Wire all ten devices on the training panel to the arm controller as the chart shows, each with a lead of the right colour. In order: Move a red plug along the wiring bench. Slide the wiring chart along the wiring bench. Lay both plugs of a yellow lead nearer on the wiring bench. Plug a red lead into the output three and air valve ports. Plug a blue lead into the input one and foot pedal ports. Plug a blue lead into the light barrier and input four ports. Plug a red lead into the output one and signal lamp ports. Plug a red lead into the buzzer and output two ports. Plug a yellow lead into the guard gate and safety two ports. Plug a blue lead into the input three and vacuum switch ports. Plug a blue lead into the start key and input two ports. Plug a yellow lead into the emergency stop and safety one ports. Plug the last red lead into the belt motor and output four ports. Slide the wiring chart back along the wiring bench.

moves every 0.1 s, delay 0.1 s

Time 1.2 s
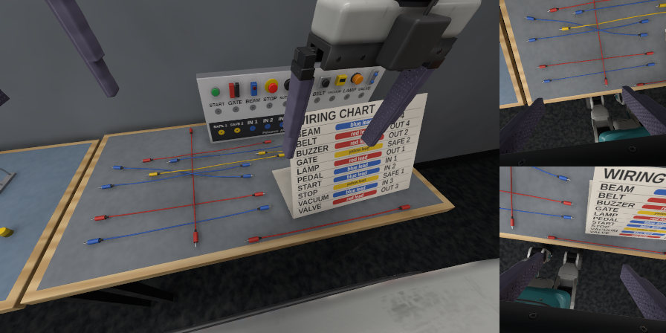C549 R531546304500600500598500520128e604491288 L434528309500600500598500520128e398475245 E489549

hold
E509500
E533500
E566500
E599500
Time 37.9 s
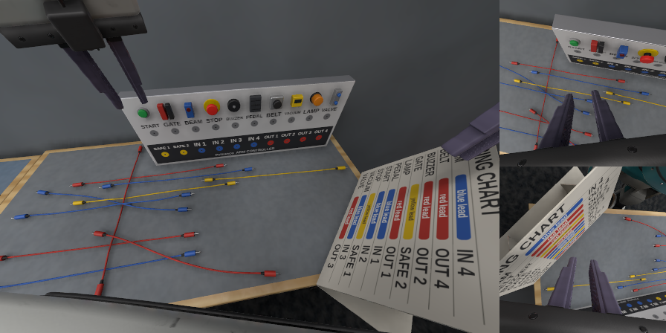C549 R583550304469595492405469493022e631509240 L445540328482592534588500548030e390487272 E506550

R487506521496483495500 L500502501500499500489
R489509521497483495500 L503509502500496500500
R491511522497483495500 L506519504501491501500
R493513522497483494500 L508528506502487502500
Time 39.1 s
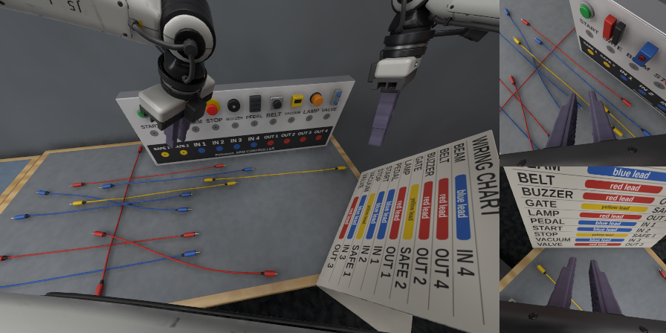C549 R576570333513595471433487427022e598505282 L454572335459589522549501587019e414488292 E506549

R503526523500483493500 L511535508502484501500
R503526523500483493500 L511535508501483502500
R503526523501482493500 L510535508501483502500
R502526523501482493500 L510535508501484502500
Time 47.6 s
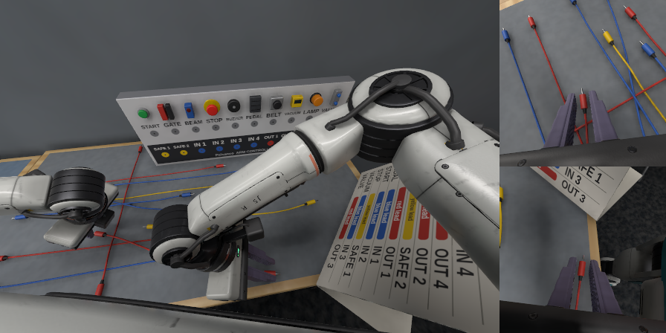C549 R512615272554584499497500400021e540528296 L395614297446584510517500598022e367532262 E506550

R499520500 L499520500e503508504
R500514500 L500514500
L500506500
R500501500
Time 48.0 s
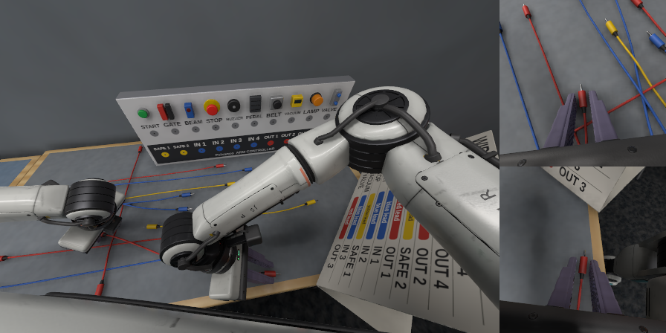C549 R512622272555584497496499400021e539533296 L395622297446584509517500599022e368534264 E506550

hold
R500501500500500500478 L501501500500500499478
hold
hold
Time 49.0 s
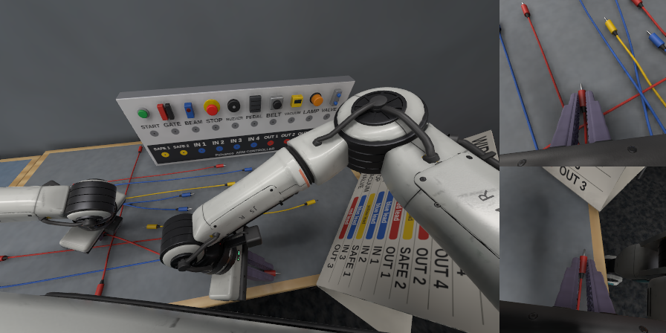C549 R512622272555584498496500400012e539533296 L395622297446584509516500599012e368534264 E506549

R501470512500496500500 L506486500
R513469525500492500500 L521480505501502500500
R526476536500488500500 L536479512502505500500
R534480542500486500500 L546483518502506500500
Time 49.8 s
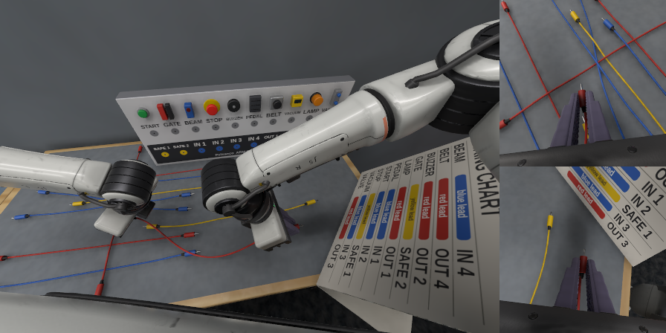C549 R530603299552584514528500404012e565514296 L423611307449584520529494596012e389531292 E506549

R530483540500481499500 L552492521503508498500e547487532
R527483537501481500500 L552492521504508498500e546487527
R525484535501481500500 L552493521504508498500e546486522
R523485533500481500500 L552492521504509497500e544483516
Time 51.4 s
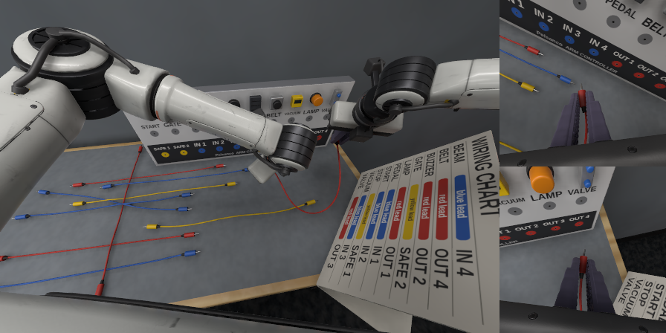C549 R565585353510584553598500482011e614508271 L514598344494579561575464555012e447522310 E506549

R509501528500482500500 L552507527504517492500
R507502528500484500500 L551511527504518492500
R504502528501487500500 L549514527503518492500
R501503527501492499500 L544515527503516492500
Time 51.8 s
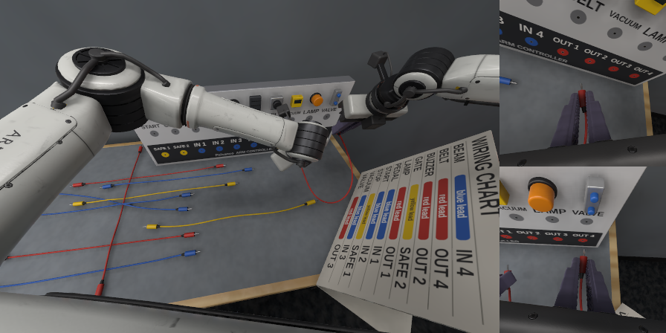C549 R569585365495584553600500508011e616513270 L537601355517575564582453533012e454527309 E506549

R498503524 L537514527503514492500
R497502514500499500500 L523514526502510495500
L508513524501505497500
L500510519
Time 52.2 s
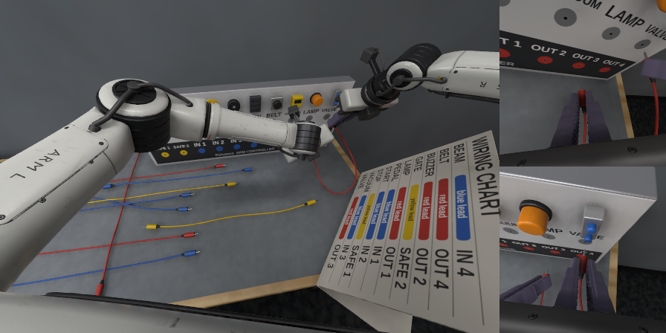C549 R569587375492584553599500516011e612515275 L553607367536570561582445515012e459536308 E506550

R500499500 L497507513
L498504507
R500500500 L499502502
hold
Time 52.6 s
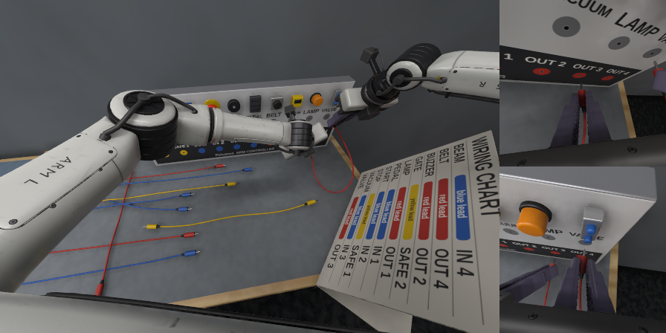C549 R569586375491584553599500516011e612515275 L553610372538569561582444513012e460539307 E506549

hold
hold
R500500502 L499499502
R500500505 L500498505
R499500506 L500498506
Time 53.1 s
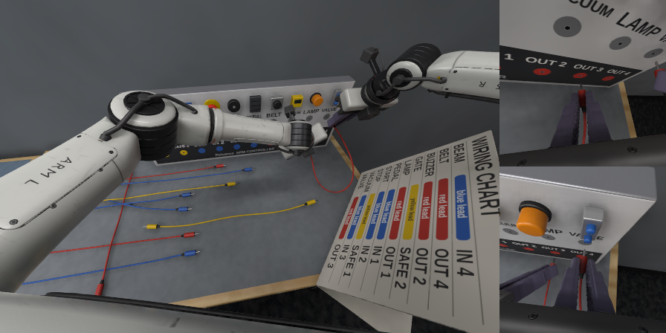C549 R569587375491584553599500516011e612516276 L553610373538569561582444513012e460539307 E506550

R499500506 L500499505
R499500505 L499500505
R499500505 L499500506
R499500505 L499500506
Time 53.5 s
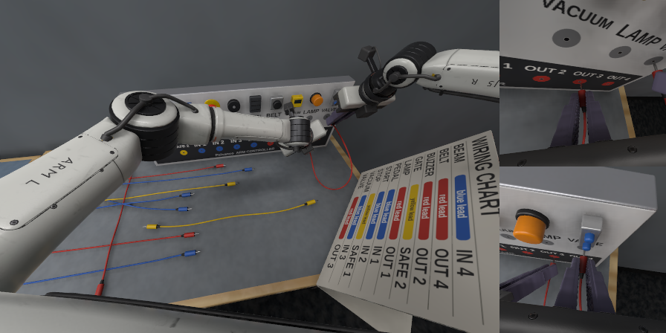C549 R568587378491584553599500516011e610516278 L552610376538569561582444513012e461539307 E506550

R500500506 L499500506
R500501507 L499500508
R500501507 L498500510
R500501508 L496500511
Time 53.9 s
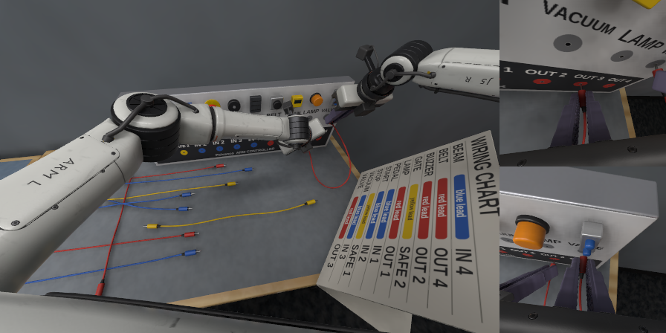C549 R568586380491584553599500516011e609517279 L552610377538570560582444514012e461539308 E506550

R499501507 L495500513502500500500
R499501507 L495500512
R499501508 L494500512
R499501510 L493500514
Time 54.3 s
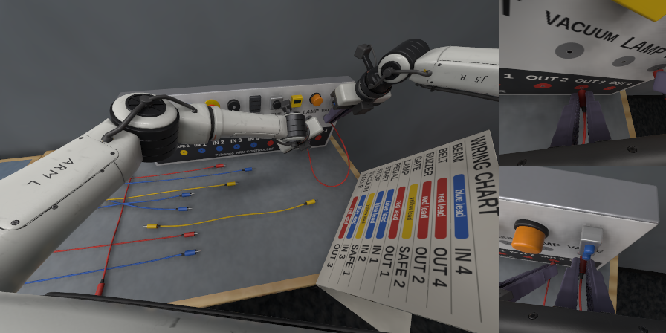C549 R568586381491585552599500516011e607517280 L552610378539570560582444513012e461540308 E506550

R499501510 L493500515
hold
L493500514
R500501505 L495500513
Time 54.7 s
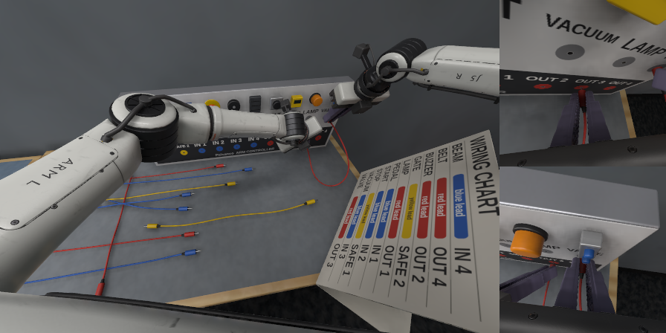C549 R567586382492585552599500516011e607517281 L552610378540570559582444512012e460540308 E506550

R500501503 L496500511
R501501502 L498500509
L499500508
R501501501 L500500507
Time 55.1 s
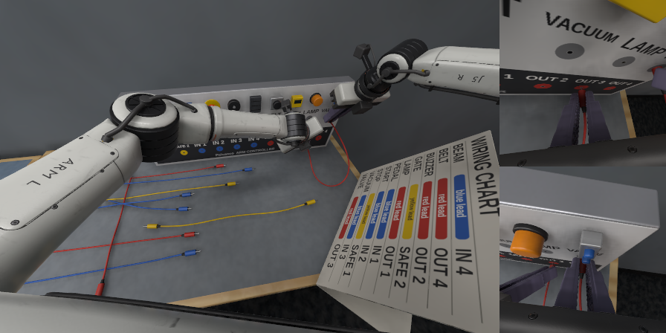C549 R568586382491584553599500516011e607517280 L552610378539570560582444513012e461540308 E506550

L500500506
hold
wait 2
L500500503501500500508
L499500501500500500500
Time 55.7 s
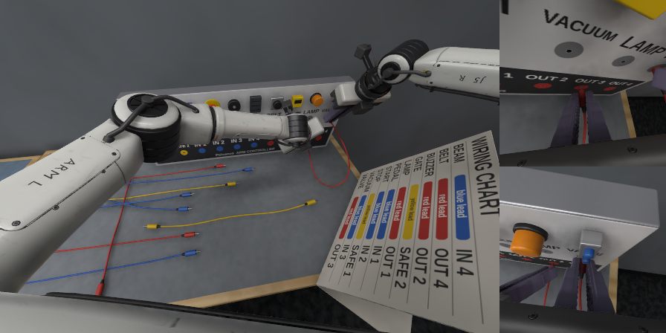C549 R568586382491584553599500516011e608517280 L552610378538570561582444513012e461540307 E506549

hold
hold
L501500501
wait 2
L501500502
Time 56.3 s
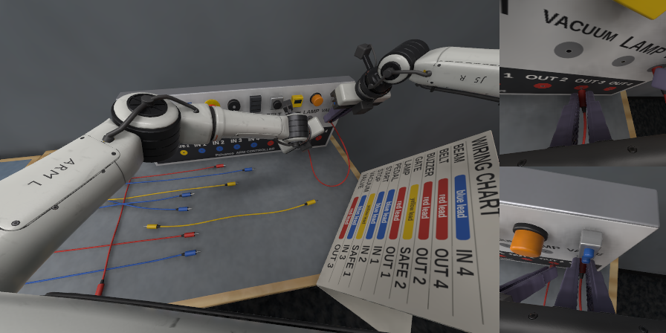C549 R568586381491584553599500516011e608517280 L552610378538570561582444514012e461540307 E506549

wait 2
L500500501500500500490
hold
L499500500
hold
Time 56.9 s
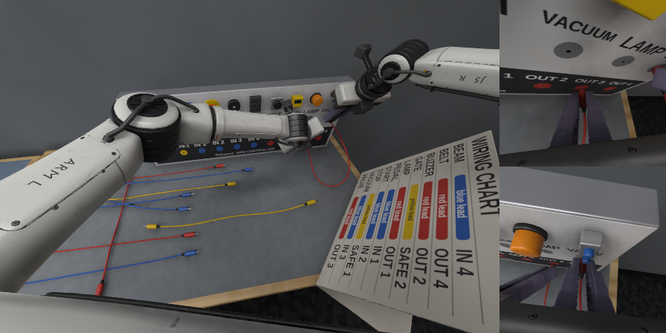C549 R568586381491584553599500516011e608517280 L552610378538570560582444514012e461539307 E506550

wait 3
L500500500
L501500501
L501500502
L499500504
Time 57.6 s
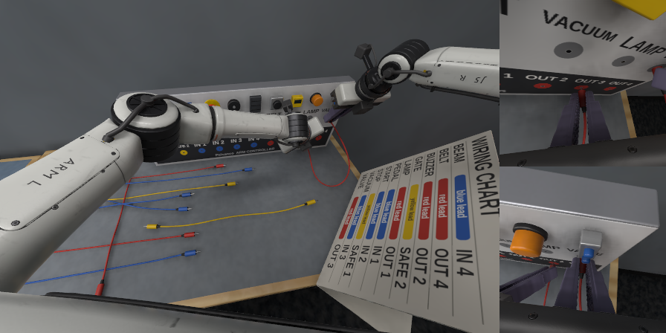C549 R568586381491584553599500516011e608517280 L552610378538570560582444514012e461540307 E506550

L498500506
L496500508
L495500510
L494500512
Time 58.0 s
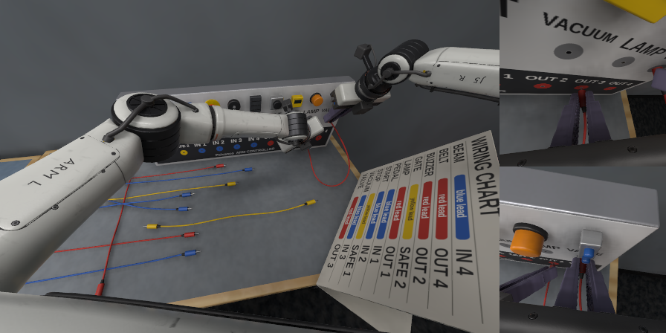C549 R568586382491584553599500516011e608517280 L552610378538571559582444514012e461540307 E506549

L493500514
L491500516
L490500517
hold
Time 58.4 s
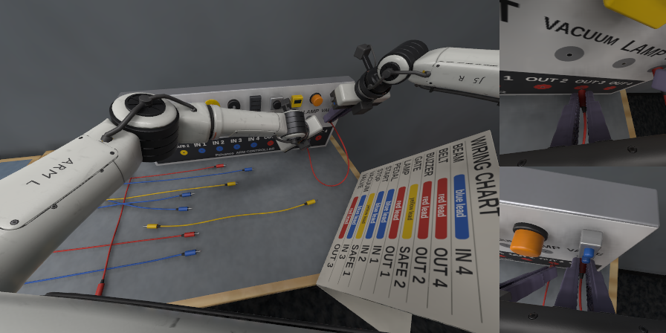C549 R567586382491584554599500516011e607517280 L552610378540571558582444513012e460540308 E506549

hold
L492500515
L494500514
L496500512
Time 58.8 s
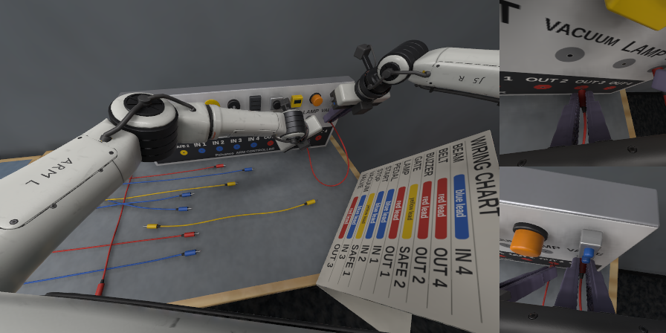C549 R567586382491584554599500516011e608517280 L552610378540571558582444513012e460540308 E506550

L497500510
L498500508
L500500507
L500500506
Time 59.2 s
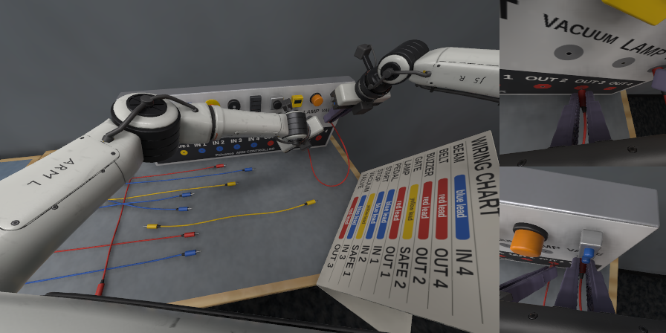C549 R568586382491584553599500516011e608517280 L552610378538571559582444514012e461540307 E506550

hold
L500500506
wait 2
L501500499501500500500
L501499489
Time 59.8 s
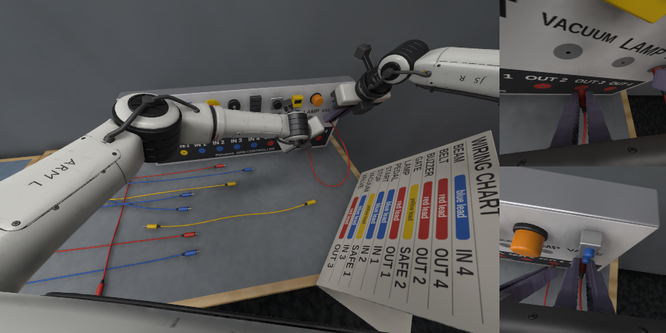C549 R568586382491584553599500516011e608517280 L552610378538571560582445514012e462539307 E506549

L501497480
L500493473498501500500
L494485475
L489477472499500501500
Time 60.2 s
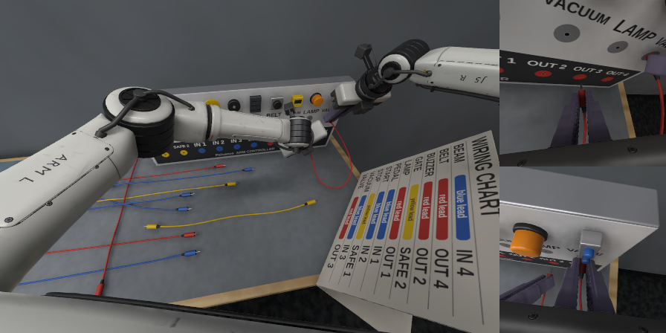C549 R568586381491584553599500516011e608517280 L552608371538570560582444513012e459537308 E506549

L485470468
L483467466e477469502
Re498495500 L483466465
L483466464
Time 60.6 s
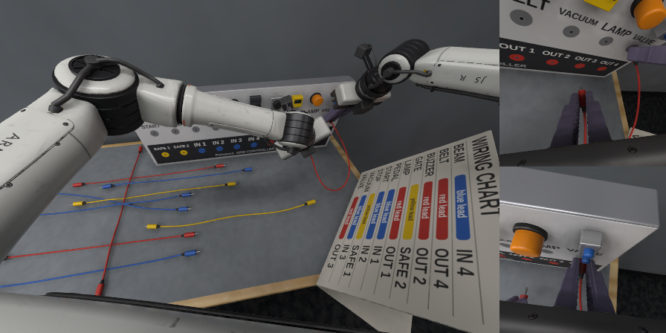C549 R568586381491584553599500516011e608517280 L546595358538570560582445513012e449526310 E506549

L483467465
L483468466
L486474472
L491482481
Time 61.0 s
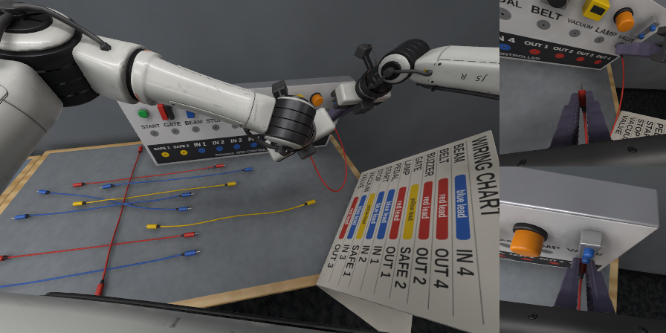C549 R568586381491584553599500516011e607516280 L538581343538571560582445513012e440515309 E506549

L496490489
hold
hold
hold
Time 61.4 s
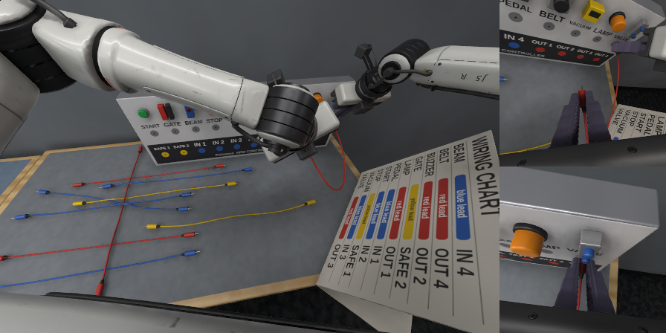C549 R568586381491584553599500516011e607516280 L536576337537571560582445514012e438511308 E506550

L500500500
L498500504
L491502517501500500500
L487507531
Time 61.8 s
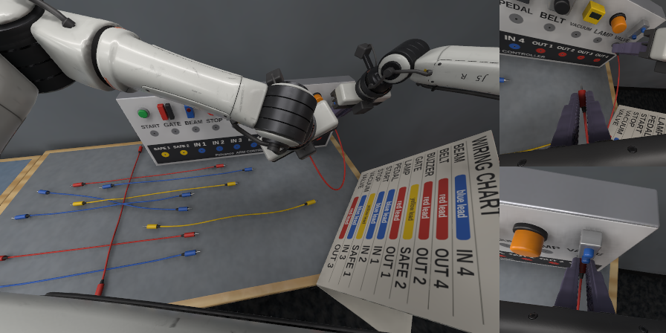C549 R568586381491584553599500516011e607516280 L535576339537571560583445514012e438511308 E506550

L491517539501500499500
L500527540
L511536534
L520540527
